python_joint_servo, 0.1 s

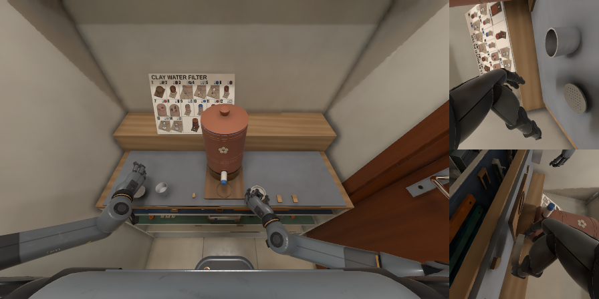R joints 4 57 -73 104 -80 -50 61, 414 -155 66, 84 -34 -43, 43 89 14, 43, tips 17 8 124, 27 89 125, 6 45 64, -14 43 56. L joints 4 86 -65 112 -51 -57 75, 456 417 130, 51 70 -50, -84 52 -12, 96, tips 17 13 122, 29 -106 123, 6 -107 124, -18 -106 121. Torso joints 775. Base. Head 0 50. Camera 127 0 725, 64 0 -77, 0 -100 0
right.servo_j([0.073, 0.997, -1.265, 1.814, -1.400, -0.866, 1.069])
right.gripper.move(0.043)
right.move_thumb(0.017, 0.008, 0.124)
right.move_index(0.027, 0.089, 0.125)
right.move_middle(0.006, 0.045, 0.064)
right.move_ring(-0.014, 0.043, 0.056)
left.servo_j([0.065, 1.498, -1.128, 1.947, -0.886, -0.987, 1.314])
left.gripper.move(0.096)
left.move_thumb(0.017, 0.013, 0.122)
left.move_index(0.029, -0.106, 0.123)
left.move_middle(0.006, -0.107, 0.124)
left.move_ring(-0.018, -0.106, 0.121)
torso.move(0.775)
base.move(0.000, 0.000, 0.000)
head.move(0.000, 0.873)

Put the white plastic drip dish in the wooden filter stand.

right.servo_j([0.093, 0.921, -1.288, 1.781, -1.427, -0.840, 1.031])
right.gripper.move(0.027)
right.move_thumb(0.020, 0.027, 0.123)
right.move_index(0.026, 0.071, 0.125)
right.move_middle(0.006, 0.044, 0.064)
left.move_thumb(0.017, 0.013, 0.121)
head.move(0.003, 0.872)
